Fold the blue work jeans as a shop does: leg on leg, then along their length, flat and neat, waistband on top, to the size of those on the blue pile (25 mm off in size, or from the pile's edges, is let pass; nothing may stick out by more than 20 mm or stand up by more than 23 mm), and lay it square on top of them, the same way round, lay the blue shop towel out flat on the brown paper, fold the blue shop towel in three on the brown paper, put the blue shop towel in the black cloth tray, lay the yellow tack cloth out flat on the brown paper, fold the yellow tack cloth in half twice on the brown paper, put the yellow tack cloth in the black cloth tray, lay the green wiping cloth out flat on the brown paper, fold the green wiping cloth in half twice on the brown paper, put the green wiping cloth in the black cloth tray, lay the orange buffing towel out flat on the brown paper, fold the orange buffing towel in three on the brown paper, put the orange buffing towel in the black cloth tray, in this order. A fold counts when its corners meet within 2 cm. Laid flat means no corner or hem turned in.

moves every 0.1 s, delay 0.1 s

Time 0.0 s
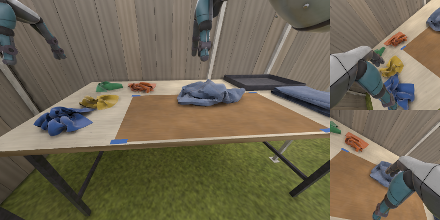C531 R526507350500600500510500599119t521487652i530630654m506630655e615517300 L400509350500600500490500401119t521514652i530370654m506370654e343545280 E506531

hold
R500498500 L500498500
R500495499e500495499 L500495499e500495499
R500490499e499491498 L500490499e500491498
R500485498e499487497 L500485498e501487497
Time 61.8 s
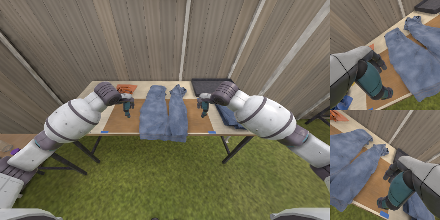C545 R559631380500600500501500600061t522517653i530599655m506599654e644600278 L441630380500600500500500400061t521483653i530401655m506401655e360611279 E500545

R500502501 L500502501
hold
R499501500
L500500500
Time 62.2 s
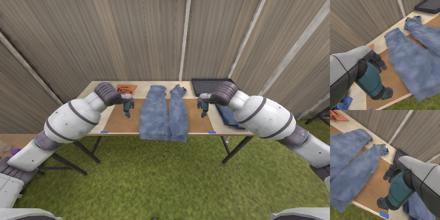C545 R559631380500600500501500600061t522517653i530599655m506599654e644600278 L441631380500600500500500400061t521483653i530401655m506401655e360611279 E500545

hold
hold
hold
hold
B504500500
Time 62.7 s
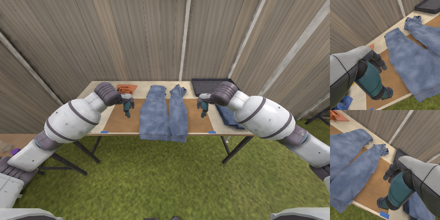C545 R558631380500600500501500600061t522517653i530599655m506599654e643600278 L441631381500600500500500400061t521483653i530401655m506401655e360611279 E500545

B515498500
B531496499
B545494499
B553494499
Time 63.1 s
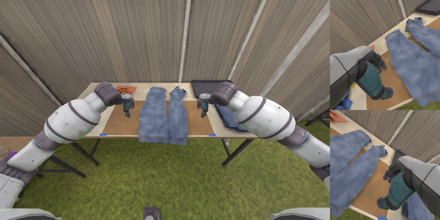C545 R558630381500600501501499600061t522517653i530599655m506599654e644600279 L441630382500600501500501400061t521483653i530401655m506401655e360611279 E500545

B553494499
B548494499
B537495500
B521497500
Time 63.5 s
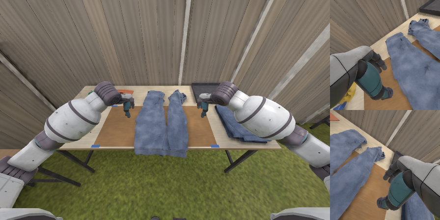C545 R558632380500600500501500600061t522517653i530599655m506599654e643600274 L441632380500600499500499400061t521483653i530401655m506401655e360611275 E500545

hold
hold
hold
hold
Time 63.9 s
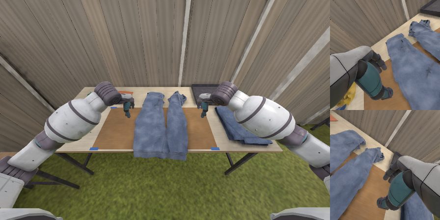C545 R558631380500600500501500600061t522517653i530599655m506599654e643600279 L441631381500600500500500400061t521483653i530401655m506401655e360611280 E500545

hold
hold
hold
hold
